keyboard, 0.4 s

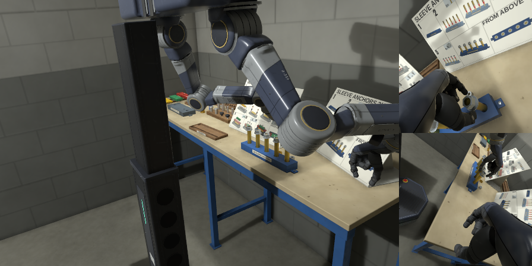R 439 452 727, 0 100 0, -35 0 94, 23, tips 16 20 124, 15 73 125, 7 43 74, -10 41 66, -21 39 60. L 317 471 1070, 0 100 -1, -85 0 -52, 22, tips 15 -21 124, 15 -73 125, 6 -43 74, -10 -40 66, -21 -39 60. Base. Camera 595, -3 35 93, 100 8 0

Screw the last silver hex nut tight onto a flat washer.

R> x1 L> q9 x5 thumb 0 -1 0 index 0 1 1 middle 0 -1 0 ring 0 -1 1 little 1 0 0
